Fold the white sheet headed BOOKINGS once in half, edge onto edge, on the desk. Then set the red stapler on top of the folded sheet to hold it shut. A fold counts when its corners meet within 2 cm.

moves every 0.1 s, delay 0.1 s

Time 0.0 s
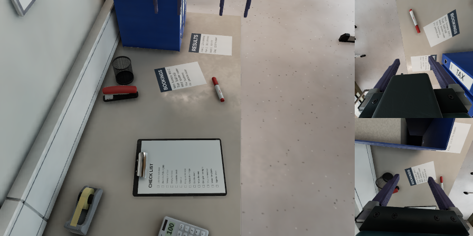C555 R489671498500600500599500488080e469607549 L551664483500600500401500513080e607606486

hold
Re495494497
Re487485493
Re482479489
Re483478488
Re486479487
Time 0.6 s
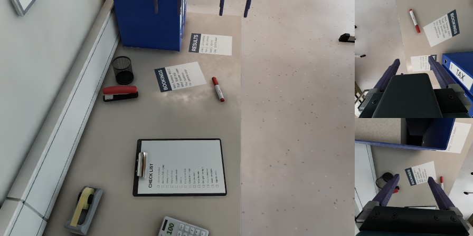C555 R489671498500600500599500488080e463600545 L551664483500600500401500513080e607606485

Re489480488
Re491482488
Re492483489
Re494486490
Re495487490
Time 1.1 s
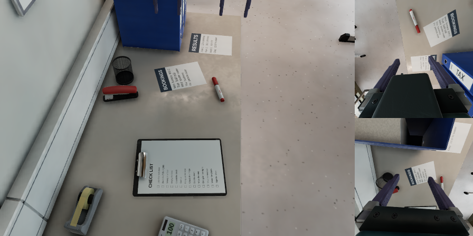C555 R489671498500600500599500488080e459591540 L551664483500600500401500513080e607606486

Re496488490
Re496488491
Re497489492
Re498490492
Re498490492
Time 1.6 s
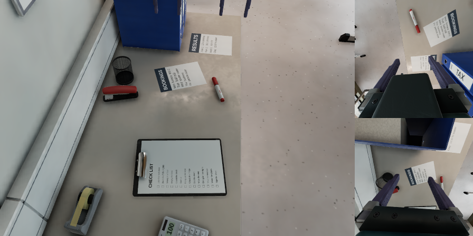C555 R489671498500600500599500488080e457585535 L551664483500600500401500512080e607606486

Re498490492
Re499491491
hold
hold
hold
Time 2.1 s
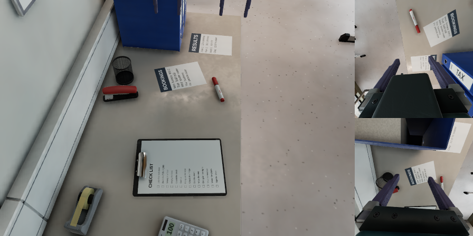C555 R489671498500600500599500488080e456582532 L551664483500600500401500513080e607606486

hold
R502502497500498500500 L496504499496504502460
R504504493500495500500 L492509498491508505460
R506506489500494500500 L489514498488511506460
R508508486500493500500e506506484 L487516497488511506500
R509510485500493500500 L484518497488512507500
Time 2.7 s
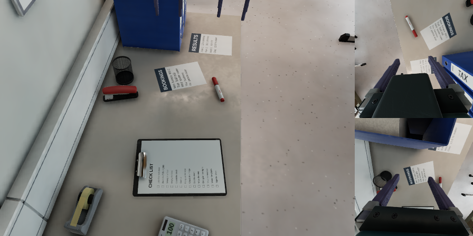C555 R491673494500600500600500494080e458584528 L548668482494599488403497524080e607608487

R509512485500493500500 L483519497487512507500
R508514487500493500500 L483519498487512507460
R507515487499493500500 L483519498487512508460
R507516489499493500500 L483519498487512508461
R506517490500493500500 L483519498487512507500
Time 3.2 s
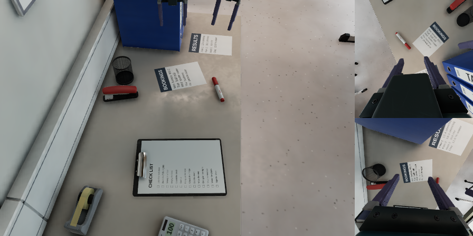C555 R495680487500600500600500506080e463589520 L539678481477592469411493545047e607612492

R504519492500493500500 L482518498487512507500
R503520494500493500500 L483518499487512507500
R503520496500493500500 L483518499487512507500
R502519497500494500500 L483518499487512507500
R501517498499494500500 L485515499487512507500
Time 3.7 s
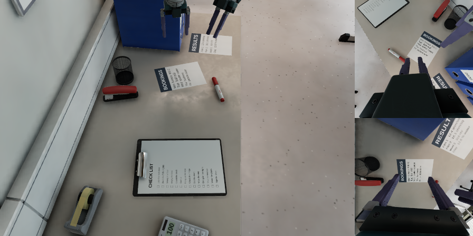C555 R497690484500600501598500519080e469595516 L530687480459580456423496564022e604616498

R500514499499494500500 L489511500489511506500
R500508499 L494506500493507504500
L498502500
Le499499497
hold
